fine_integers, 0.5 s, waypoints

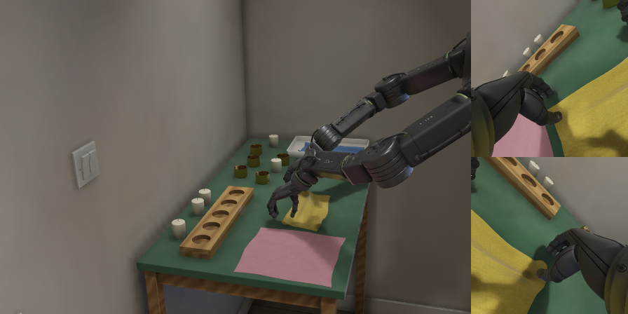R 609 -87 31, 0 0 -100, 100 0 0, 36, tips 13 15 104, 17 64 105, 3 63 105, -11 65 102, -23 66 92. L 609 107 30, 1 0 -100, -100 0 -1, 36, tips 13 -15 104, 17 -63 105, 3 -64 105, -10 -64 102, -24 -66 92. Base. Camera 262 1504 749, 31 -88 -35, -95 -32 -5
60950,-8686,3100,22261,22167,-32,3630,1272,1481,10436,1725,6412,10503,349,6330,10498,-1061,6478,10246,-2290,6620,9215,60880,10715,2971,-22129,22168,-158,3609,1269,-1492,10431,1744,-6343,10518,324,-6378,10510,-1012,-6449,10243,-2353,-6573,9158,0,0,0

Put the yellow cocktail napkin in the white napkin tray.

60978,-8565,1142,22253,22153,-19,3528,1268,1512,10433,1721,6418,10500,272,6377,10544,-1064,6460,10243,-2284,6605,9216,60993,10434,1209,-22213,22250,-27,3680,1254,-1505,10452,1741,-6356,10519,346,-6324,10546,-1015,-6433,10240,-2346,-6560,9158,-4,-1,2
